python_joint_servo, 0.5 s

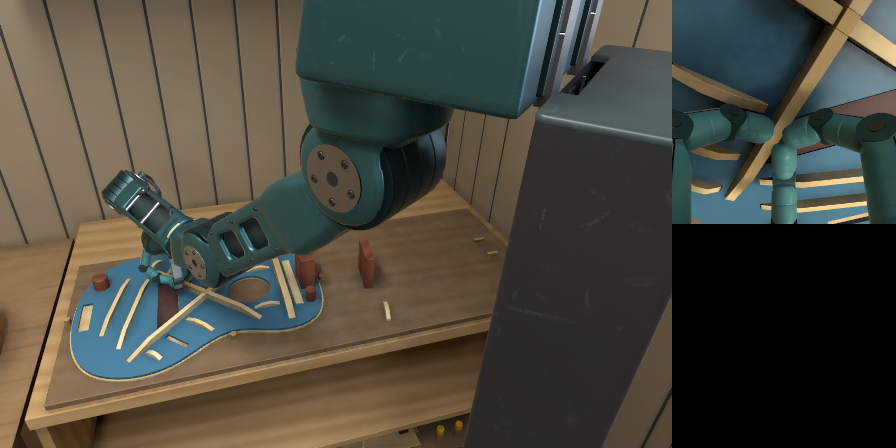R joints 8 45 53 -35 -90 -104, 602 -124 24, -3 7 -100, -6 100 7, 7, tips 0 -17 136, 7 4 136, -8 5 134. Torso joints 696. Base. Camera -124 366 665, 47 -71 -52, -83 -56 0
arm.servo_j([0.134, 0.777, 0.921, -0.614, -1.575, -1.820])
arm.gripper.move(0.007)
arm.move_thumb(0.000, -0.017, 0.136)
arm.move_index(0.007, 0.004, 0.136)
arm.move_middle(-0.008, 0.005, 0.134)
torso.move(0.696)
base.move(0.000, 0.000, 0.000)

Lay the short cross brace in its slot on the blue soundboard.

arm.servo_j([0.134, 0.776, 0.914, -0.614, -1.569, -1.816])
arm.gripper.move(0.000)
arm.move_thumb(0.000, -0.006, 0.128)
arm.move_index(0.001, -0.005, 0.130)
arm.move_middle(-0.010, 0.001, 0.134)
